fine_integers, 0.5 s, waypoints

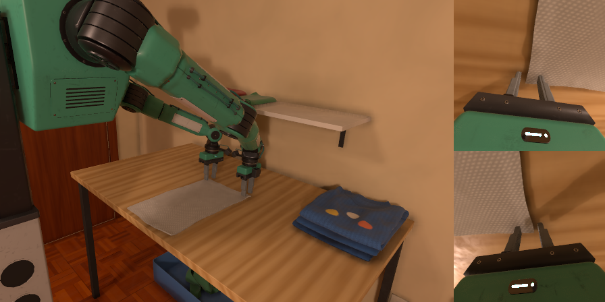R 695 -86 23, -5 -1 -100, 100 7 -5, 36. L 690 136 22, -6 1 -100, -100 5 6, 36. Base. Camera -214 -808 584, 69 65 -32, 69 -72 4
69545,-8562,2259,-21168,-22797,621,3642,69039,13635,2179,21416,-22459,-729,3579,0,0,0

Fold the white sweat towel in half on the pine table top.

69557,-8599,1342,-21162,-22792,638,3642,68951,13689,1337,21439,-22473,-726,3579,-4,5,0
